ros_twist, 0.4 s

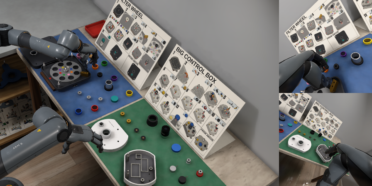R 465 -317 1073, 0 0 -100, 100 0 0, 96, tips 17 -13 122, 29 106 123, 6 107 125, -18 107 121. L 640 230 949, 0 0 -100, -88 -48 0, 26, tips 17 -26 124, 25 -68 125, 6 -68 124, -13 -40 66. Base. Camera 291 -1117 2180, 30 64 -71, 93 -35 8

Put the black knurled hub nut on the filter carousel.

right_twist: {linear: {x: 0.000, y: 0.000, z: 0.000}, angular: {x: 0.00, y: 0.00, z: 0.00}}
right_gripper: {position: 0.096}
right_thumb: {thumb_x: 0.000, thumb_y: 0.000, thumb_z: 0.000}
right_index: {index_x: 0.000, index_y: 0.000, index_z: 0.000}
right_middle: {middle_x: 0.000, middle_y: 0.000, middle_z: 0.000}
right_ring: {ring_x: 0.000, ring_y: 0.000, ring_z: 0.000}
left_twist: {linear: {x: 0.035, y: 0.002, z: 0.015}, angular: {x: 0.01, y: 0.00, z: -0.68}}
left_gripper: {position: 0.030}
left_thumb: {thumb_x: 0.000, thumb_y: 0.004, thumb_z: 0.000}
left_index: {index_x: 0.000, index_y: -0.002, index_z: 0.000}
left_middle: {middle_x: 0.000, middle_y: -0.003, middle_z: 0.000}
left_ring: {ring_x: 0.000, ring_y: 0.000, ring_z: 0.000}
cmd_vel: {linear: {x: 0.000, y: 0.000}, angular: {z: 0.000}}
